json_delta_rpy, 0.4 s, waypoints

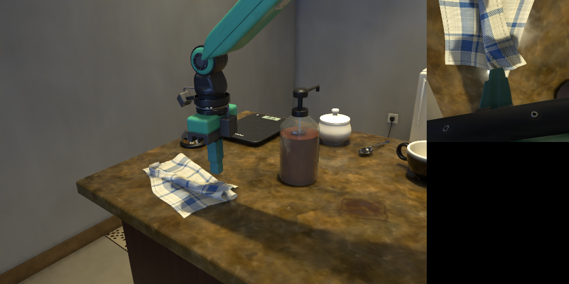R 491 91 1069, 0 0 -100, 17 -99 0, 0. Camera 38 559 1386, 65 -66 -37, -73 -68 -7

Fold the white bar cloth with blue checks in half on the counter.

{"arm": {"position": {"x": -2.9, "y": -22.5, "z": -5.9}, "rotation": {"roll": 0.0, "pitch": 0.0, "yaw": -19.9}, "grip": 0.44}}
